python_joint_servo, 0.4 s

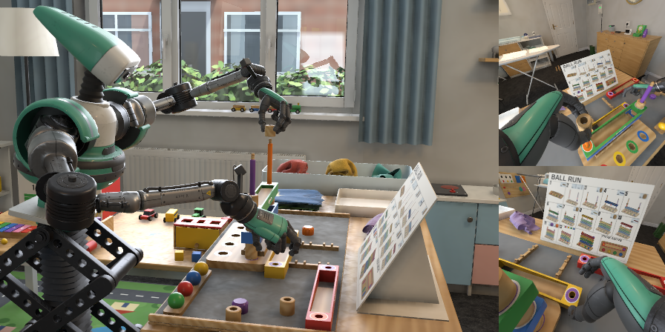R joints 69 59 -66 103 64 -44 56, 591 -167 86, 2 50 -87, 100 -3 0, 65, tips 15 8 124, 24 87 125, 6 88 125, -10 40 66, -21 39 59. L joints 121 69 -90 101 114 -61 28, 534 186 334, -12 -49 -86, -96 26 -1, 24, tips 15 -28 124, 24 -67 125, 6 -67 125, -10 -43 56, -22 -42 51. Torso joints 190. Base. Camera 731 -1541 549, -14 97 -19, 99 15 1
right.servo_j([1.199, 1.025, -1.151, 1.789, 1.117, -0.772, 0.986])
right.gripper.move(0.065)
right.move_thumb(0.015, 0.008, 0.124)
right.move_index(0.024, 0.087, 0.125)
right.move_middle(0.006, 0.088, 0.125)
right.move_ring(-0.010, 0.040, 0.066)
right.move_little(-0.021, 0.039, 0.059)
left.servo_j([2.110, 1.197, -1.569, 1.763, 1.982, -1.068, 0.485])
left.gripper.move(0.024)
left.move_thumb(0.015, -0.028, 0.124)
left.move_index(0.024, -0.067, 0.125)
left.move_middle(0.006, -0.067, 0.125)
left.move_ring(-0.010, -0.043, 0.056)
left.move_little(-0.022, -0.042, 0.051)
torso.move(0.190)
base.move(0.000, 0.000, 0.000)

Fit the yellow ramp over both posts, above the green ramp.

right.servo_j([1.177, 1.012, -1.158, 1.773, 1.090, -0.748, 0.991])
right.gripper.move(0.066)
right.move_thumb(0.015, 0.007, 0.124)
right.move_index(0.024, 0.088, 0.125)
right.move_middle(0.007, 0.088, 0.125)
right.move_ring(-0.010, 0.040, 0.067)
right.move_little(-0.020, 0.039, 0.059)
left.gripper.move(0.010)
left.move_thumb(0.015, -0.038, 0.121)
left.move_index(0.023, -0.060, 0.123)
left.move_middle(0.006, -0.064, 0.123)
left.move_ring(-0.011, -0.042, 0.056)
